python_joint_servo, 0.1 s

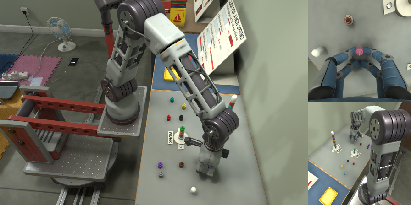R joints 42 19 108 0 53 -116, 694 -333 20, 0 0 -100, 26 97 0, 12, tips 18 -14 146, 18 15 146, -18 7 143, -18 -6 143. Torso joints 180. Camera 545 -725 771, -6 67 -74, 100 9 0
arm.servo_j([0.725, 0.335, 1.883, -0.002, 0.923, -2.032])
arm.gripper.move(0.012)
arm.move_thumb(0.018, -0.014, 0.146)
arm.move_index(0.018, 0.015, 0.146)
arm.move_middle(-0.018, 0.007, 0.143)
arm.move_ring(-0.018, -0.006, 0.143)
torso.move(0.180)

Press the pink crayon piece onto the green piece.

arm.servo_j([0.719, 0.291, 1.887, -0.002, 0.962, -2.026])
arm.gripper.move(0.000)
arm.move_thumb(0.018, -0.006, 0.143)
arm.move_index(0.018, 0.003, 0.141)
arm.move_middle(-0.018, 0.004, 0.142)
arm.move_ring(-0.018, -0.003, 0.142)
